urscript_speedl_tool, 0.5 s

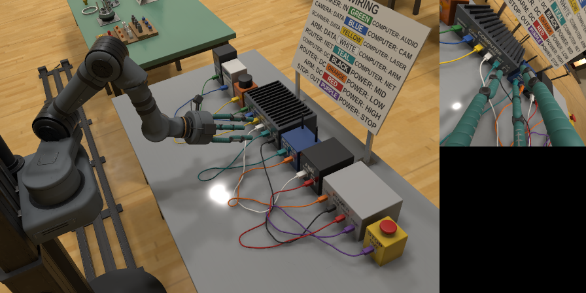R -19 830 986, 83 42 37, 39 -91 17, 49. Base. Camera 963, -8 67 74, 99 12 0

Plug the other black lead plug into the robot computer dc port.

speedl(in_tool([-0.002, 0.028, -0.069, 0.00, 0.00, 0.00]), a=5)
rq_move(136)
set_base([0.000, 0.000, 0.000])
